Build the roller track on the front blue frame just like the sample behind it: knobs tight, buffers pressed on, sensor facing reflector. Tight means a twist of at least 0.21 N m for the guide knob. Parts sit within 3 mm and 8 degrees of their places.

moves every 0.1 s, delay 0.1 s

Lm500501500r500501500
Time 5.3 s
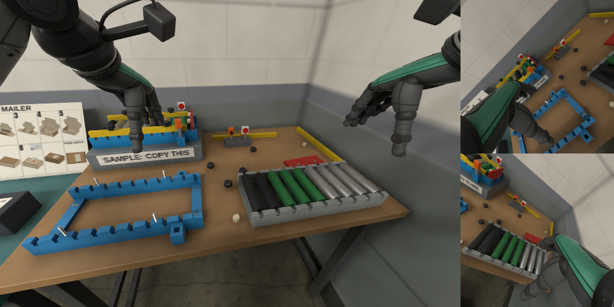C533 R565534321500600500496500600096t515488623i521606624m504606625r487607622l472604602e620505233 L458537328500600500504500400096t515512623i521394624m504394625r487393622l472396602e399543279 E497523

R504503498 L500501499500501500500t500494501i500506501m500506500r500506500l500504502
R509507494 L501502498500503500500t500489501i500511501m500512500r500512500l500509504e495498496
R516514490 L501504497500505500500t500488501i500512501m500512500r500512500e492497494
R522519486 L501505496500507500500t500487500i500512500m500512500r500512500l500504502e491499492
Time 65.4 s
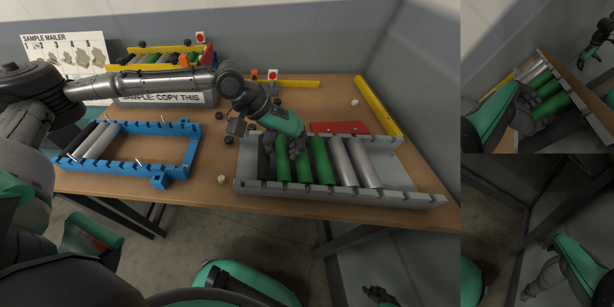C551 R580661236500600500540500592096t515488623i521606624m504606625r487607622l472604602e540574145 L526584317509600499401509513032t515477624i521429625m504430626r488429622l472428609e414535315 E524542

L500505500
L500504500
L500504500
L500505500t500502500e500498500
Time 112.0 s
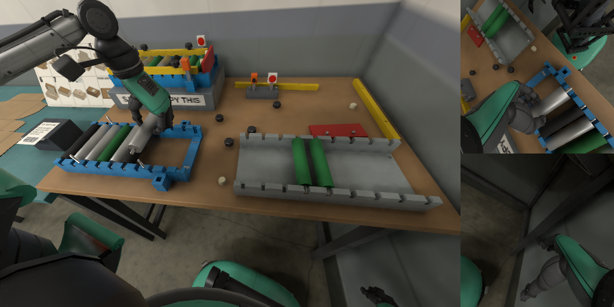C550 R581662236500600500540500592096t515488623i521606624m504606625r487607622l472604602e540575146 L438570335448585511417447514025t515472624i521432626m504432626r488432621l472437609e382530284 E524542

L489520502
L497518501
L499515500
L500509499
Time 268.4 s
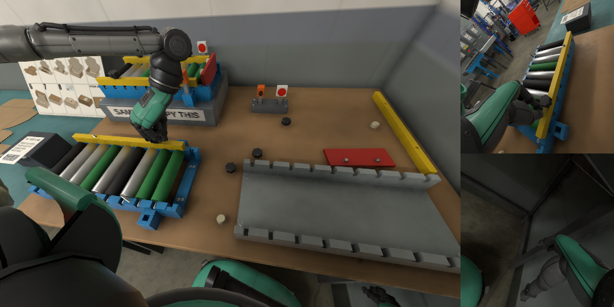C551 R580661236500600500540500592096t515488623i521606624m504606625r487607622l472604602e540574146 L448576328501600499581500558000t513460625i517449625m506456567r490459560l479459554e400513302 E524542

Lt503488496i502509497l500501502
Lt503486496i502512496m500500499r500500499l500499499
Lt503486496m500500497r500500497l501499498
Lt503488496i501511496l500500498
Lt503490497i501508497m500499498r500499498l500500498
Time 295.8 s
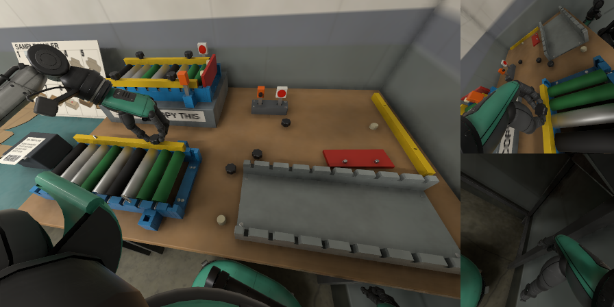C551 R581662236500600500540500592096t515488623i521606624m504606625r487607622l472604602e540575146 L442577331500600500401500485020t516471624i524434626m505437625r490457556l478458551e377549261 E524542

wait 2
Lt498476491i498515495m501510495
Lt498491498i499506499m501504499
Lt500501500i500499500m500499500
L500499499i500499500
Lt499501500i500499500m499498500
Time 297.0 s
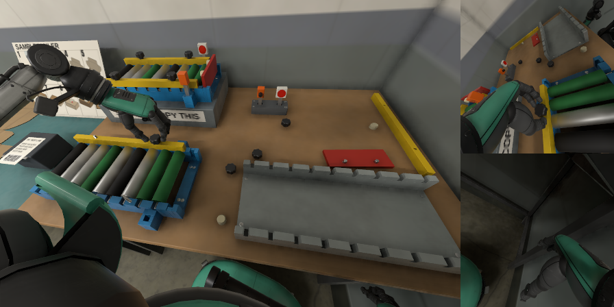C551 R581662236500600500540500592096t515488623i521606624m504606625r487607622l472604602e540575146 L442577331500600500401500485035t515478624i524428626m505429625r490458557l478459552e377549262 E524542

Lt500502500r500501504l500501504
Lm501500500r500500504l500500503
Lr500500502
Lr500500502l500500502
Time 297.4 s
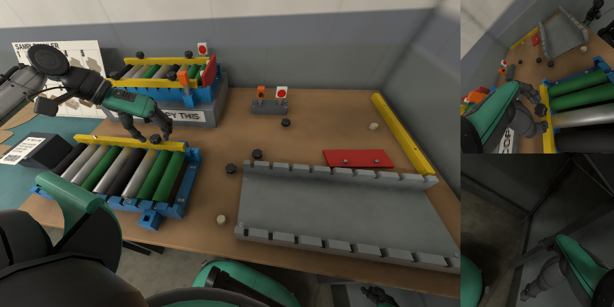C551 R581662236500600500540500592096t515488623i521606624m504606625r487607622l472604602e540575146 L442577331500600500401500485046t515484624i523423625m506423625r490459563l479461558e377549262 E524542

L500499500r500500502
L500492499500502500500r500500502
L501484498
L507481499
L515483502500501501500
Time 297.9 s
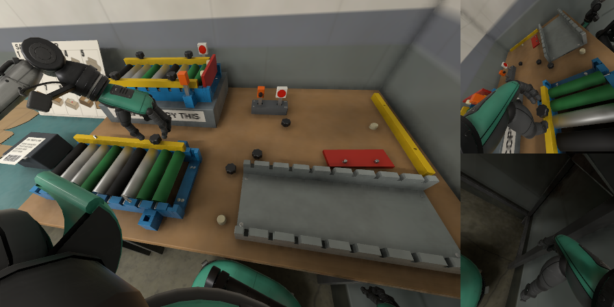C551 R581662236500600500540500592096t515488623i521606624m504606625r487607622l472604602e540575146 L442573331500600500401500487046t515484624i523423625m506423625r490459566l479461560e377548263 E524542

L528489505
L539495508500501500500
L545500509500502500500
L547502509
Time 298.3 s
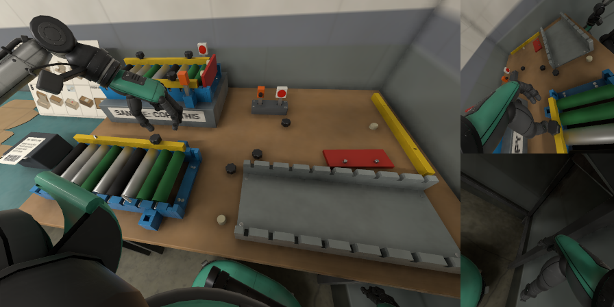C551 R581662236500600500540500592096t515488623i521606624m504606625r487607622l472604602e540575146 L453568333499600500401499488046t515484624i523423625m506423625r490459566l479461560e378542272 E524542

L547502509500501499500
L546501509500501499500
L545501509501501499500
L545501509501501499500e524474531
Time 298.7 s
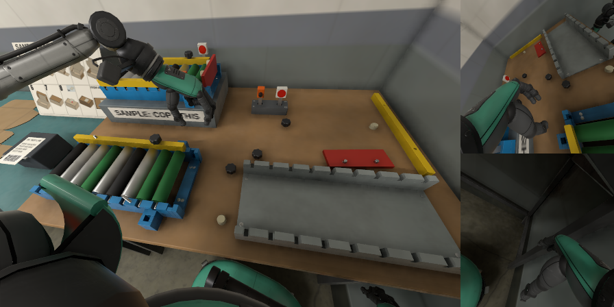C551 R581662236500600500540500592096t515488623i521606624m504606625r487607622l472604602e540575146 L473569337499600500400499491046t515484624i523423625m506423625r490459566l479461560e384530287 E524542

L545502510500501499500e528473531
L546503510500502499500
L544506512
L541507515
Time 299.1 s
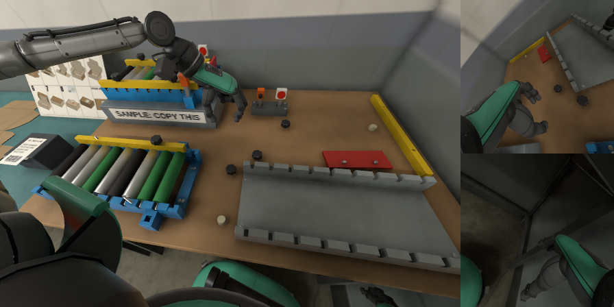C550 R581663237500600500540500592096t515488623i521606624m504606625r487607622l472604602e540575147 L493571341499600499400499493046t515484624i523423625m506423625r490459566l479461560e397520302 E524542

L539510517e536489523
L539511517
L539512518
L540512519
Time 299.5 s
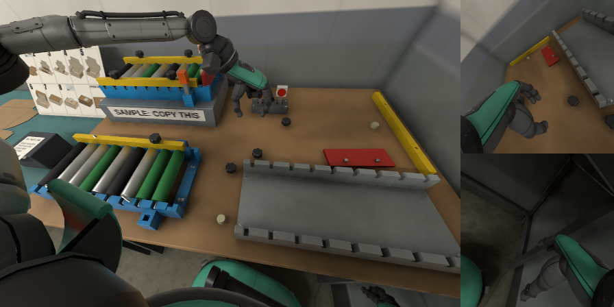C551 R580661236500600500540500592096t515488623i521606624m504606625r487607622l472604602e540574146 L511573347499600499400499494046t515484624i523423625m506423625r490459566l479461560e412514312 E524542

L539513519
L538513519e542504514
L535512518
L531511516
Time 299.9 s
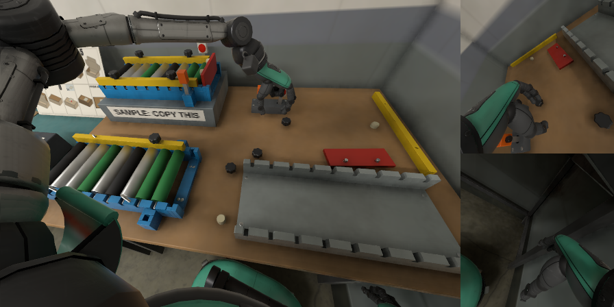C551 R580661236500600500540500592096t515488623i521606624m504606625r487607622l472604602e540574146 L528579355499600499400499494046t515484624i523423625m506423625r490459566l479461560e430515319 E524542

L525508512
L518506509
L509503505
hold
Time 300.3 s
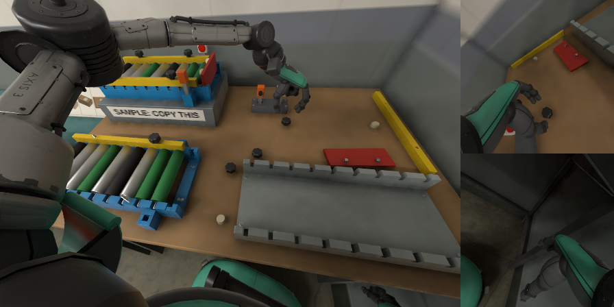C551 R580661236500600500540500592096t515488623i521606624m504606625r487607622l472604602e540574146 L539582360499600499400499493046t515484624i523423625m506423625r490459566l479461560e443518322 E524542

hold
hold
Li500499501
Lt500506502i499492502m499510495
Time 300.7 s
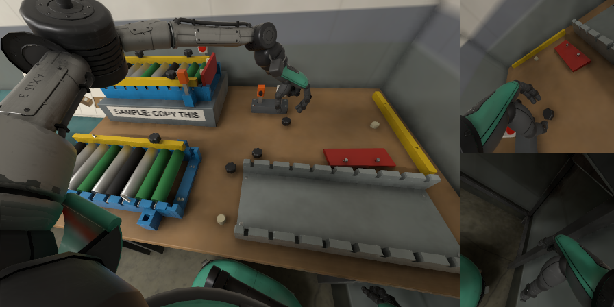C551 R580661236500600500540500592096t515488623i521606624m504606625r487607622l472604602e540574146 L540583361500600500400500493046t515484624i523423625m506423625r490459566l479461560e444519322 E524542

Lt500516501i496483501m498522482
Lt500523500i495478499m499530464
Lt500522498i494481497m501523461
Li495489497m501510470
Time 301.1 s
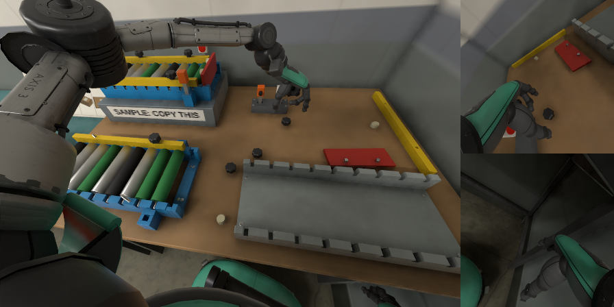C551 R580661236500600500540500592096t515488623i521606624m504606625r487607622l472604602e540574146 L540583361500600500400500493062t515504625i519401626m505451597r490459566l479461560e444519322 E524542

Lm501501487
Lm500500494
hold
L500501500t500491501i500505501
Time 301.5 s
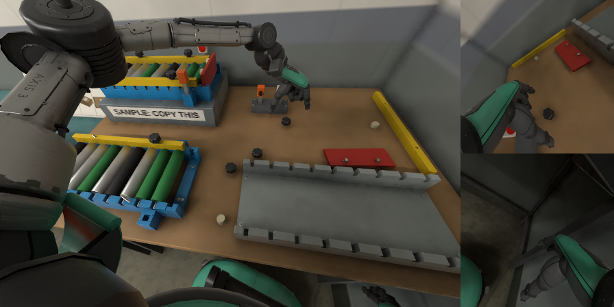C551 R580661236500600500540500592096t515488623i521606624m504606625r487607622l472604602e540574146 L540583361500600500400500493072t515512623i515394624m506456576r490459566l479461560e443519322 E524542

L500503501t500485502i500510502
L500506501500501500500t500484501i500511501
L499510500t500487500i500513500
L499512499501502500500t500489500i500511500
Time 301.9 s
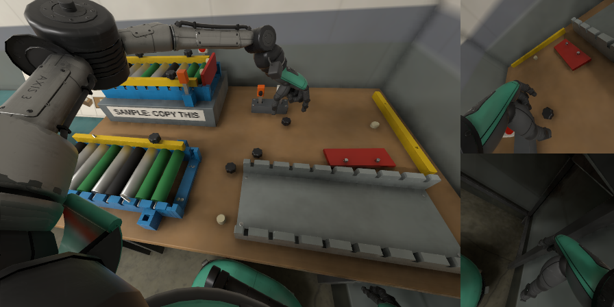C551 R580661236500600500540500592096t515488623i521606624m504606625r487607622l472604602e540574146 L540585361500600500400500494050t515496625i515406626m506456575r490459566l479461560e444520322 E524542

L499513499i500512500
L500514500500501500500t500493500i500510500
L500513500500501500500t500496500i500505500e504505500
L500510500500502500500i500503500e503503500
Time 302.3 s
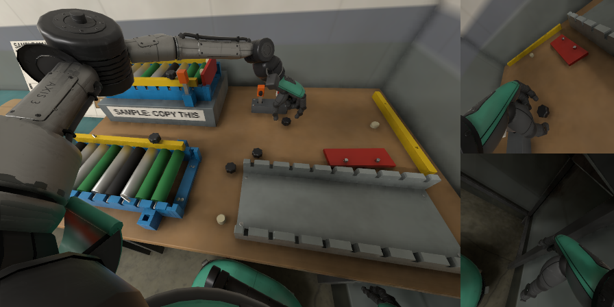C551 R580661236500600500540500592096t515488623i521606624m504606625r487607622l472604602e540574146 L539591361500600500400500496033t515487625i515420625m506456575r490459566l479461560e444523323 E524542

L499507500t500502500i500501500
L499507499t500495499i500508499m500500499r500500499l500500499
L500500501t500499500i500501500r500501500l501500500
Lt500494500i500505500
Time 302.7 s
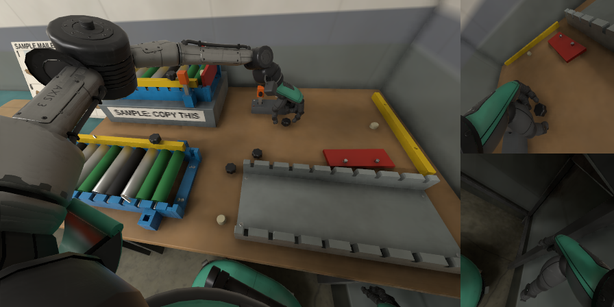C551 R580662236500600500540500592096t515488623i521606624m504606625r487607622l472604602e540575146 L539594361500600500400500498028t515484624i515425625m506456574r490459566l479461559e445525323 E524542

Lt500501500i500497500
Lt500501500m500500501
hold
hold
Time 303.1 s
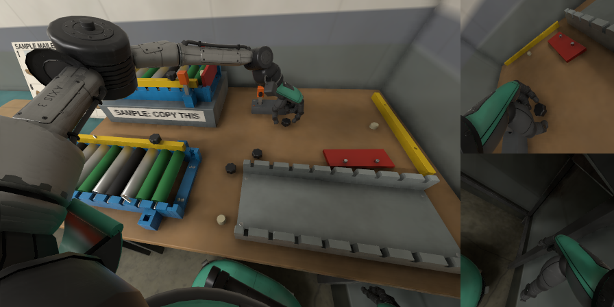C551 R580662236500600500540500592096t515488623i521606624m504606625r487607622l472604602e540575146 L539594361500600500400500498029t515483624i515423625m506457574r490460566l479461559e445525323 E524542

Lt500495500i500504500
hold
Lt500495500
Lt500496500i500504500
Lt500496500
